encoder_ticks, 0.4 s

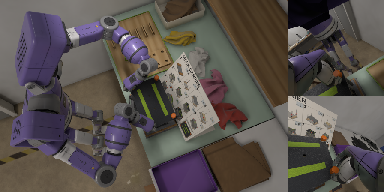R joints 58 35 -65 120 16 -106 91, 434 -120 187, 0 1 -100, 88 -47 0, 18, tips 14 29 124, 24 62 125, 6 63 124, -10 43 56. L joints 80 35 -79 91 104 -97 -106, 364 110 187, 0 0 -100, 95 31 0, 18, tips 15 -31 125, 23 -64 125, 6 -64 126, -10 -43 56. Torso joints 504. Base. Camera 454 -413 1414, -2 35 -94, 100 -8 -5
2711,2448,1305,3417,2235,844,3087,18,14,29,124,24,62,125,6,63,124,-10,43,56,2954,2445,1147,3086,3234,949,843,18,15,-31,125,23,-64,125,6,-64,126,-10,-43,56,504,0,0,2048

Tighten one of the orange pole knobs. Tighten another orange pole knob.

2742,2589,1272,3455,2343,1156,2789,25,14,26,124,24,66,125,6,67,124,-10,41,56,2893,2554,1205,3180,3228,1142,1129,24,15,-28,125,24,-68,125,5,-68,126,-10,-43,56,504,0,0,2048
